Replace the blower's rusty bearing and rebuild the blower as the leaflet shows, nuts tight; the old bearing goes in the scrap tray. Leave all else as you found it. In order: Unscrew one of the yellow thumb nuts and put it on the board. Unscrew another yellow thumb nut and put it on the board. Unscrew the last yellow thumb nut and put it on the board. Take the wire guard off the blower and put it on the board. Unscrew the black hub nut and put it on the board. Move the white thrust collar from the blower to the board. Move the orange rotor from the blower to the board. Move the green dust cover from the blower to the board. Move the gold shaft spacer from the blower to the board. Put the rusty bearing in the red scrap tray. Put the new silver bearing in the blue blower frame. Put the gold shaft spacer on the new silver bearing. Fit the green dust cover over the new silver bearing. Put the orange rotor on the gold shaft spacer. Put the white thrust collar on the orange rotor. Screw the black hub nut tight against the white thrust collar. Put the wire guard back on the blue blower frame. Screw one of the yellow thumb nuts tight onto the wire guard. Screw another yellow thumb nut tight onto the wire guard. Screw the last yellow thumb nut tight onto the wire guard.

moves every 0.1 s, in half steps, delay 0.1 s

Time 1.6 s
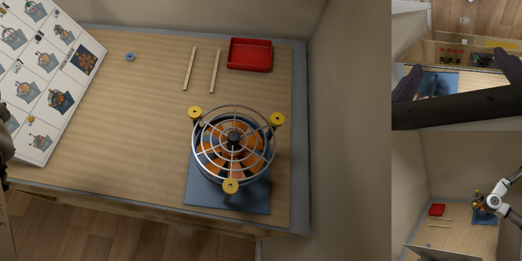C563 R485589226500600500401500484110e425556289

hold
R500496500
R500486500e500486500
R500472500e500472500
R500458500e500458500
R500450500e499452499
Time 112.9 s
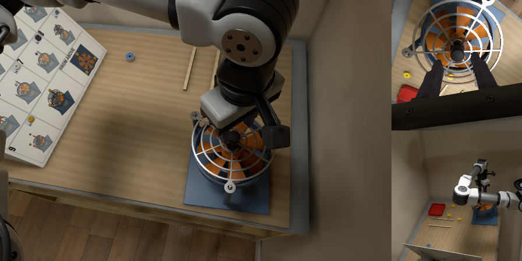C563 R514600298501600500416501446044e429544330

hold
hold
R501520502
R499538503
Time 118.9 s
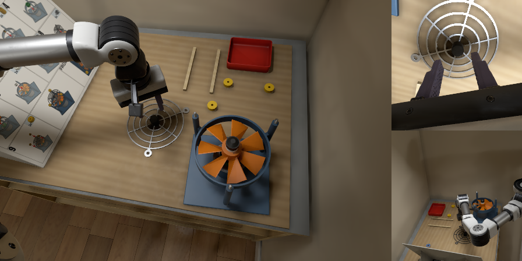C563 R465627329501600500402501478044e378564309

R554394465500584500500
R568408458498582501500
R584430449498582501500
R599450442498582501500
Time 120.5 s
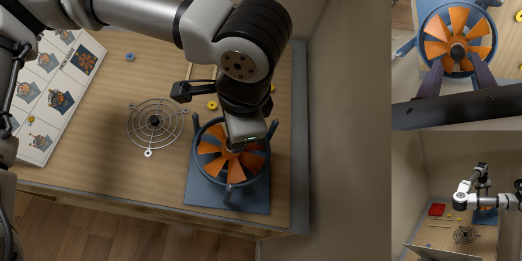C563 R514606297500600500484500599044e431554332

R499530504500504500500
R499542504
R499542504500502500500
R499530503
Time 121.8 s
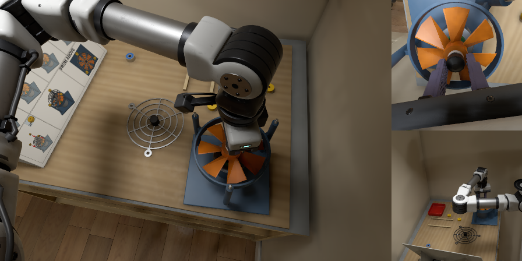C563 R514615298500600499487501599026e430559332

hold
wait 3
R499500503500452500500e500504500
R499498503500404500500
R499498503500378500500
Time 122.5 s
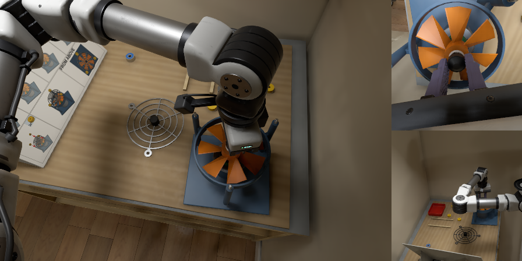C563 R514615298500600499468501595026e430559332

R497498503500376500500
R497500503500376500500
R499500503501376502500
R498500501501376502500
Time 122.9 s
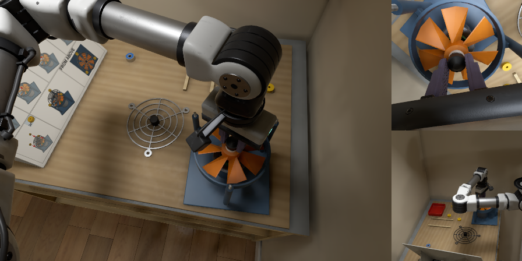C563 R514614298501600500408501538026e430557332

R498500501500376500500
R499500503500376500500
R499500503500376500500
R501500502500376500500
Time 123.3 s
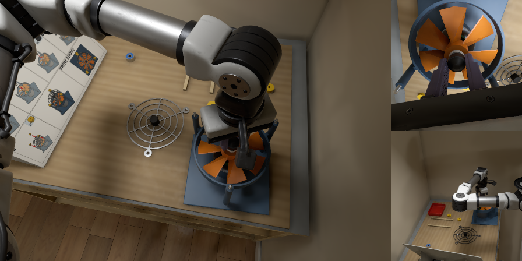C563 R514614298501600500411501454026e430554332

R501500502500376500500
R501500502500376500500
R501500502500376500500
R501500502500378500500
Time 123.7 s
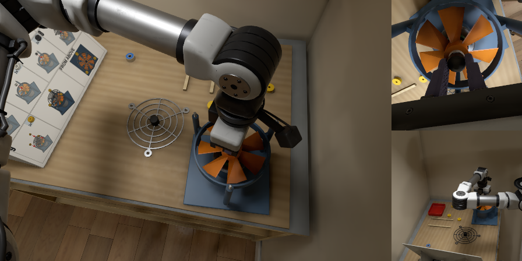C563 R514614298500600500477501403026e430551332

R501500502500378500500
R501500502500376500500
R501500502500376500500
R501500502500376500500
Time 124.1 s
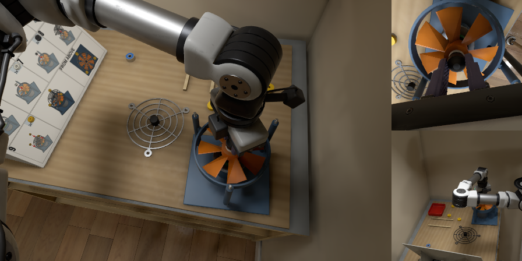C563 R514614298500600501558501419026e430547331

R501500502500376500500
R501500502500378500500
R501500502500378500500
R501500502500376500500
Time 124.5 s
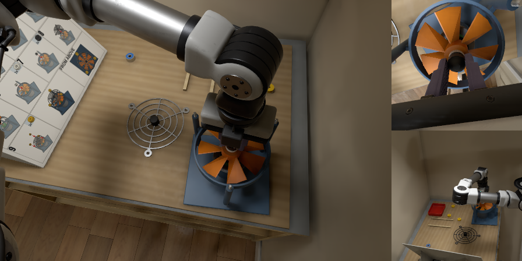C563 R514614298499600500600501490026e430542330

R501500502500384500514
R501500502500424500509
hold
R499500503500494500500
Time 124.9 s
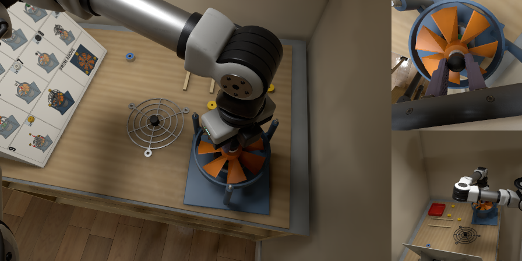C563 R514614298500600500585501553030e431539330

R500500500500508500500
R500500500500548500500
R500500500500594500500
R500500500500620500500
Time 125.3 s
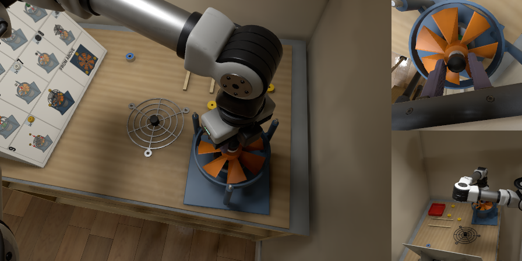C563 R514614298499600500594501535035e430541330

R500500500500624500500e499530503
R500500500500624500500
R500500500500624500500
R500498500500624500500
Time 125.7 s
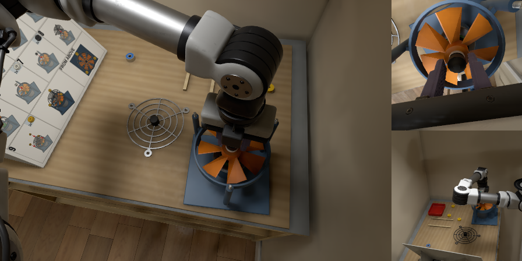C563 R514614298500600500587500451035e430546330

R499502498500624500500
R500502500500626500500
R498500501500626500500
R500500500500624500500
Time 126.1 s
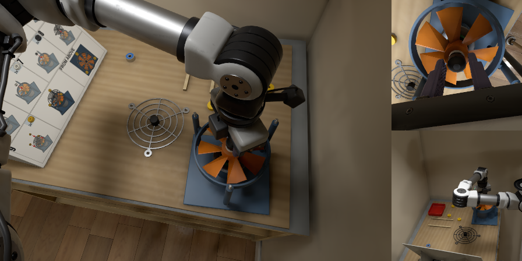C563 R514614298500600501518501402035e430549331

R500500500500624500500
R501502502500624500500e497522503
R501502502498624501500
R500502500498624501500
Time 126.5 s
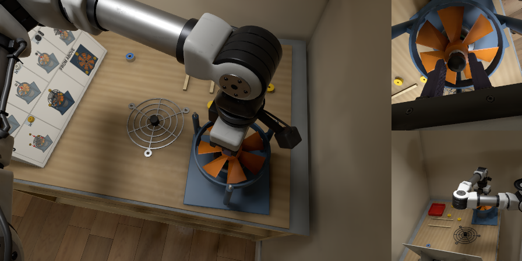C563 R514615298501600500437501423035e429553332

R500500500500624500500
R499500498500626500500
R500500500500626500500
R500500500500624500500
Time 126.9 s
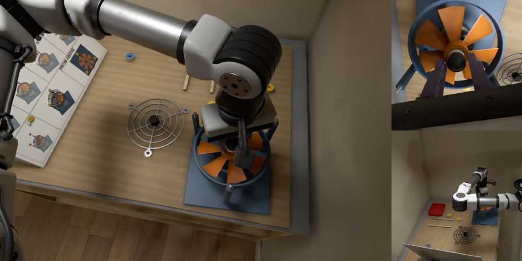C563 R514615298500600499400500499035e430556332

R498500501500624500500e496516501
R498500501500624500500
R500500500500624500500
R500498500500624500500
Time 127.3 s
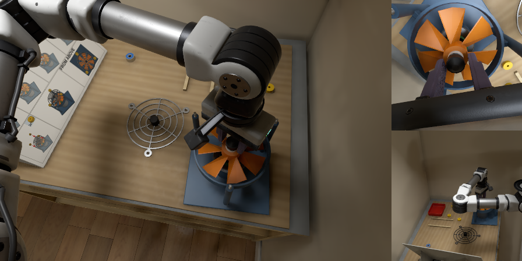C563 R513615298500600499435501576035e430558332

R499500498500618500465
R500500500500576500500
R500500500500532500500
hold
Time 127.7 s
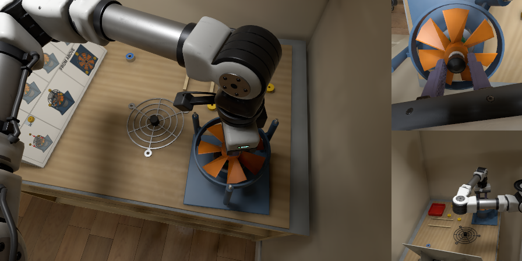C563 R513614298500600499495501600026e430560332

hold
hold
R501500502500450500500
R500500500500402500500
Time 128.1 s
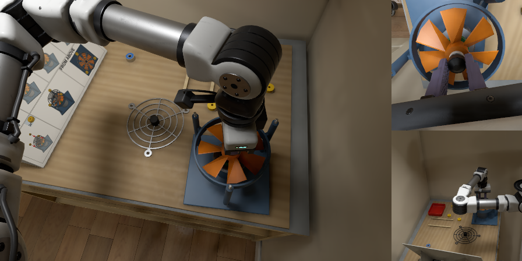C563 R513614298500600499486501599026e430559332

R501500502502376499500
R501500502500374500500
R501500502500374500500
R499500503501374502500e500490500
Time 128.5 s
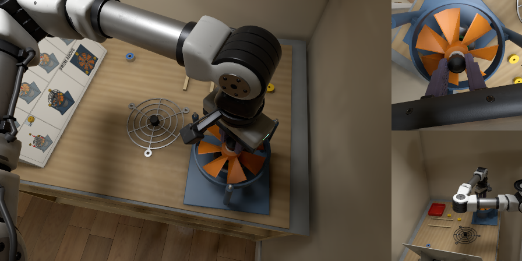C563 R514614297500600499416501553026e430556332

R499500503501374502500
R499500503501374502500
R499500504501374502500
R497500505501374502500
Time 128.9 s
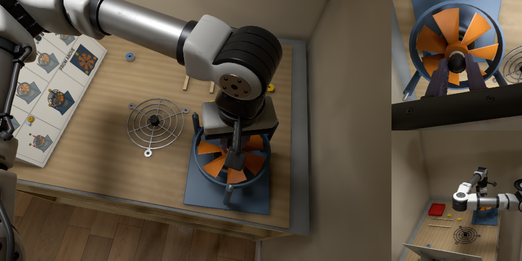C563 R514614297501600500405501470026e430553332

R497500503501374502500
R497500503501372502500
R497500503501372502500
R497500503499374503500
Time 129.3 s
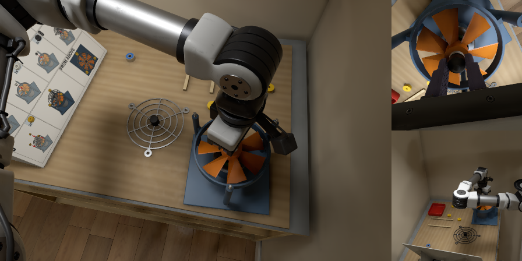C563 R514614298501600500462501407026e430549331

R496500501499374503500
R496500501501374502500
R496500501500374500500
R496502501498374501500
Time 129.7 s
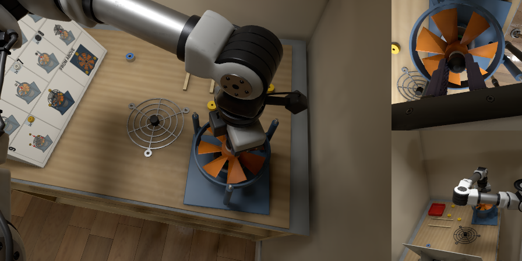C563 R514614298500600500547500412026e430544330

R496502499499374503500
R496502499498374501500e499478492
R497502499500374500500
R497502499499374503500
